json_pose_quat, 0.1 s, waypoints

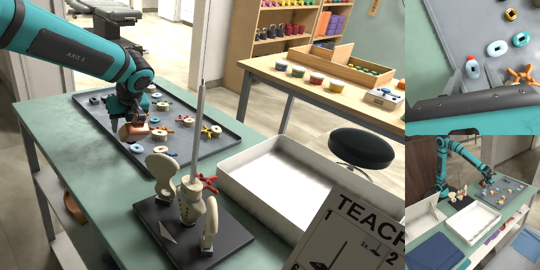R 668 301 795, 5 39 -92, 99 -13 0, 52. Camera 337 -446 1268, 56 65 -52, 79 -60 10
{"arm": {"position": [0.668, 0.301, 0.795], "rotation": [0.133, -0.735, -0.648, -0.149], "gripper": 0.052}}

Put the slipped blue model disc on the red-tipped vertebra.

{"arm": {"position": [0.668, 0.299, 0.782], "rotation": [0.133, -0.733, -0.650, -0.147]}}
